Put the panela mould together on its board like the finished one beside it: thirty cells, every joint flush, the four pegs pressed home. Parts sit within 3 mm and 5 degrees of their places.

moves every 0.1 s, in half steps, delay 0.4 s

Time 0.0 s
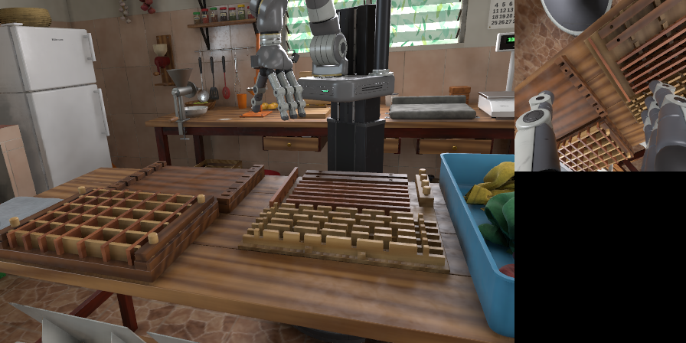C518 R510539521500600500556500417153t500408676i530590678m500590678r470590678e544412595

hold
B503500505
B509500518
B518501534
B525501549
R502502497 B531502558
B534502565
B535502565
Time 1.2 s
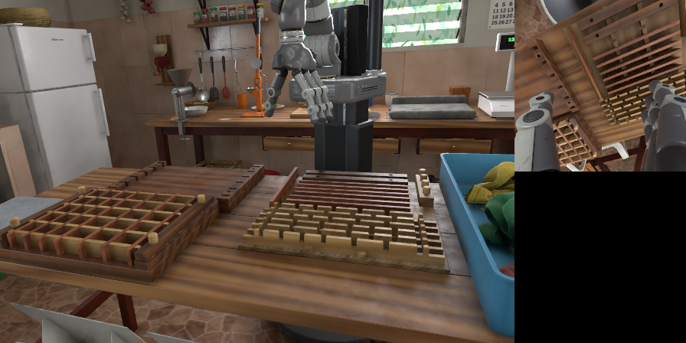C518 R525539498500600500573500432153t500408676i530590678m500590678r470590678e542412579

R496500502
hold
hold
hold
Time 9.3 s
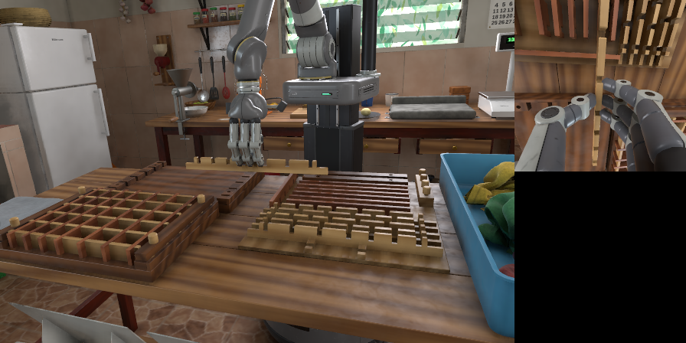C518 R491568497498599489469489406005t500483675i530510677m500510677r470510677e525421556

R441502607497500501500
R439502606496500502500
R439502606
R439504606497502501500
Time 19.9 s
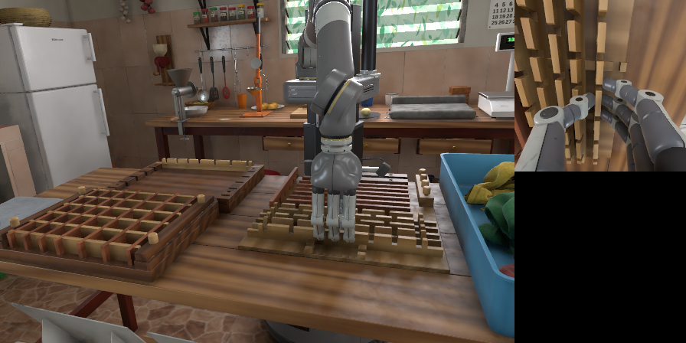C518 R537591428500600500468500405007t500480676i530512678m500510679r470512678e549471512

R490418515500512500500r500487495
R473428540499528502500
R449460571497548501500
R431486593497562501500
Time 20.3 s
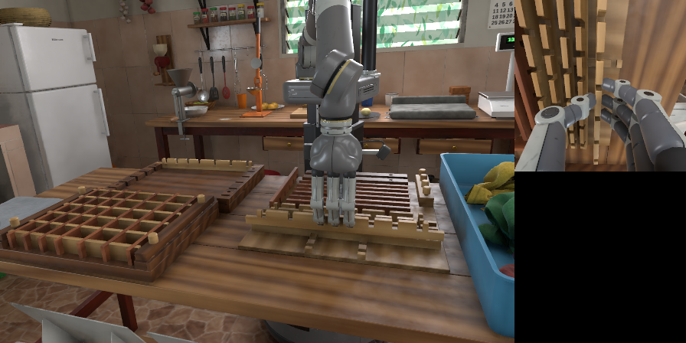C518 R537581429500600500468500405005t500482675i530509678m500510678r470510678e549465514

R428494598499568502500
R432496599498568503500
R432496599498566503500
R430496598499566504500
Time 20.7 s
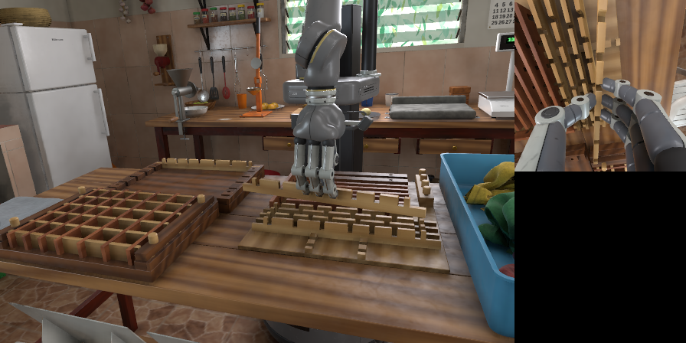C518 R529569440499600498443497418005t500482675i530509678m500510678r470510678e549450522

R429496597501568503500e511472527
R432498596501568503500e510476521
R432498596501568506500e504480519
R429498597501566506500e500484514
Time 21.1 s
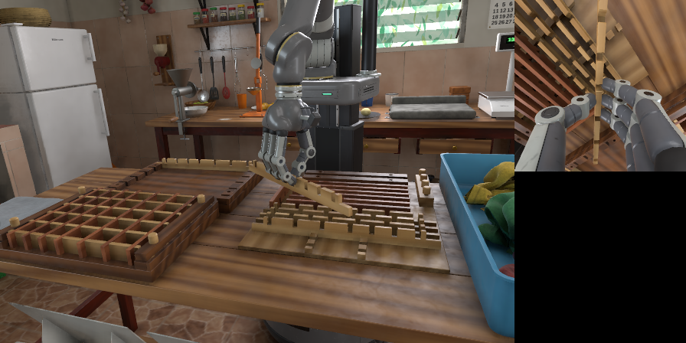C518 R513568462496600496410494458005t500482675i530509678m500510678r470510678e548436532

R429498597502566504500e498490511
R430500598504566505500e494496505
R430500595504566505500e492502502
R430500595504568505500
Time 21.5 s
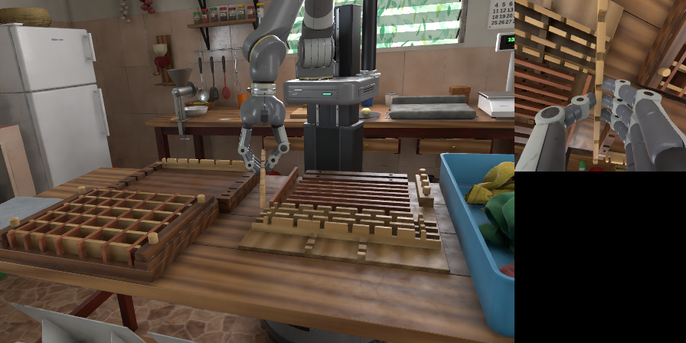C518 R498568483492600499401492509005t500482675i530509678m500510678r470510678e549430537

R429502597505568503500
R429502597505566503500
R429504597505566503500
R429504597505568503500
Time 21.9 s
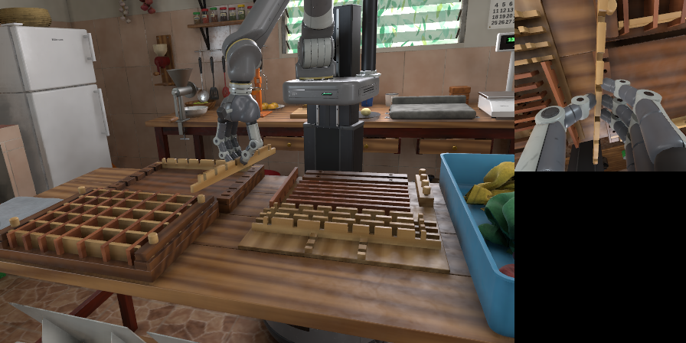C518 R482568505490599505418489557005t500482675i530509678m500510678r470510678e547429539

R429504597505566503500
R429502597504566501500
R429502597504566501500
R431512591506562502500
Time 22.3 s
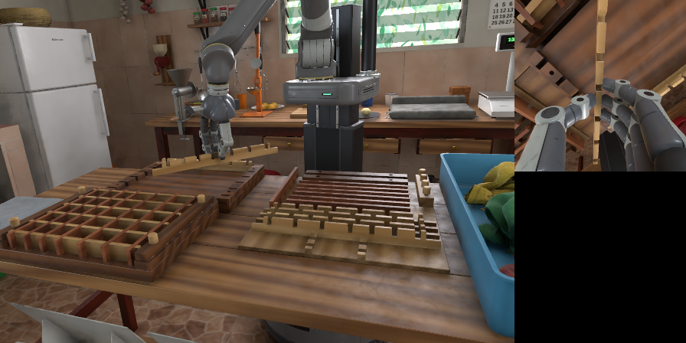C518 R466568526492599513458485589005t500482675i530509678m500510678r470510678e542432537

R440526580504556501500
R458538558503540499500
R480544530502518501500
R495536507
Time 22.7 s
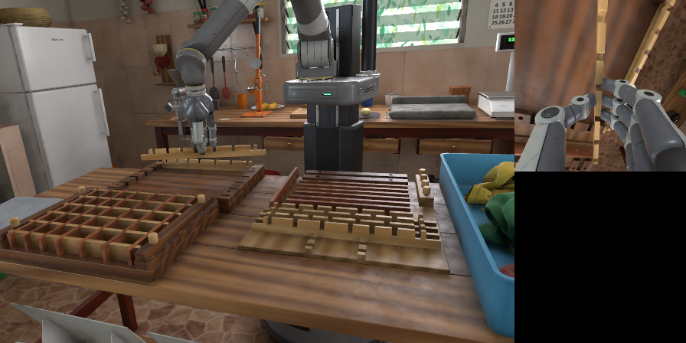C518 R450569548500598518507482598005t500482675i530510678m500510678r470510678e529438534

R501516498501500503500
hold
hold
hold
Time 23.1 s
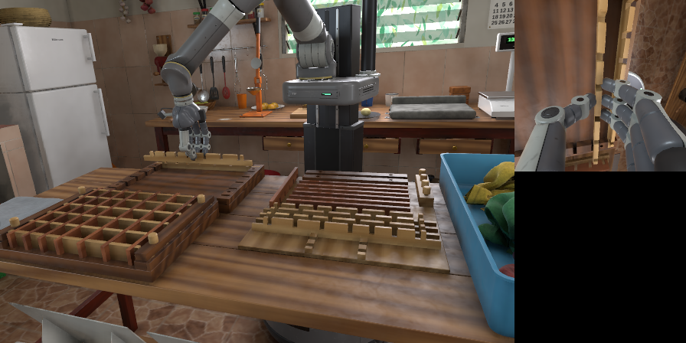C518 R443578558505598520531480593005t500482675i530510678m500510678r470510678e516449531

hold
R504508501505502496500
R508516503508502496500
R506518502507500497500
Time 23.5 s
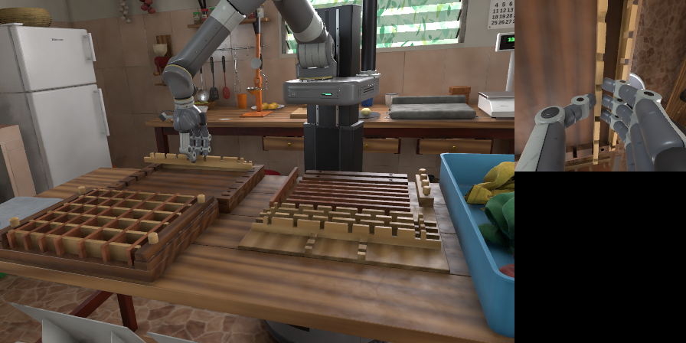C518 R443579558504598520531480593005t500482675i530510678m500510678r470510678e516450531

R503512499503500499500
R501504498500502500500
R502502494
R505502493500504500500
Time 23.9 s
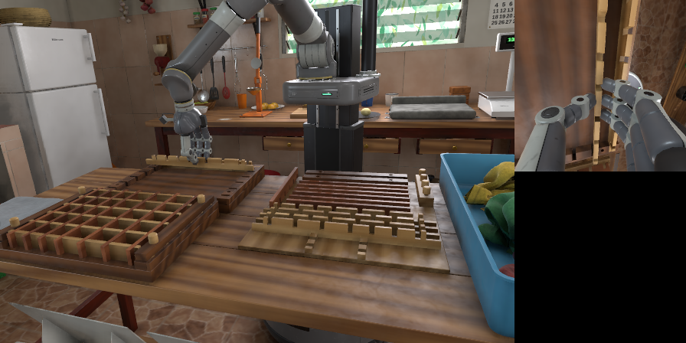C518 R444581558506597524532476592005t500482675i530510678m500510678r470510678e516453529

R508504496
R506506499498502499500
R504506501498500496500
R504506498499498497500
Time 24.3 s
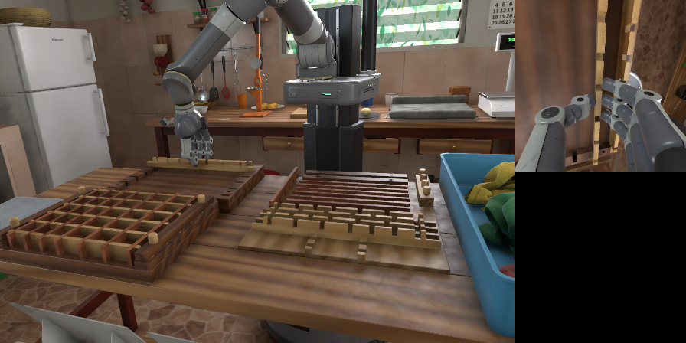C518 R444583557507597524533475591005t500482675i530509678m500510678r470510678e516454528

R503506495498496499500
R502506494
R501508496496498499500
R502508501488498504500
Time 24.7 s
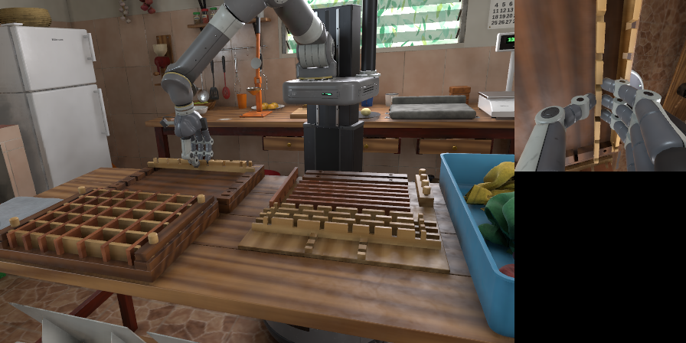C518 R444583557508597523533475591004t500482675i530509678m500510678r470510678e515455528

R503510507481500506500
R504518508482500505500
R505518506485500504500
R505510503
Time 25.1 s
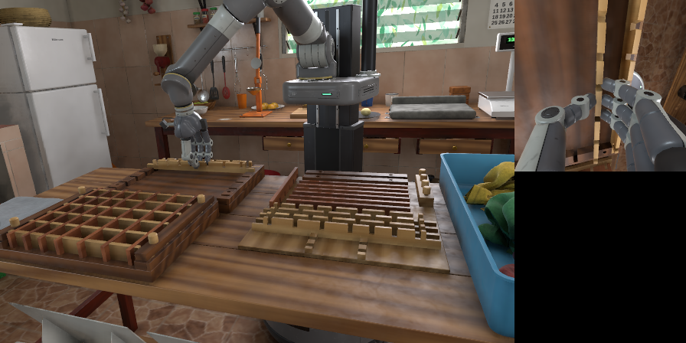C518 R444584557508597521531478592004t500482675i530510678m500510678r470510678e514455529

hold
hold
Rt500516493i500491497m500491496r500490496
Rt500505498i500497499m500497499r500497499
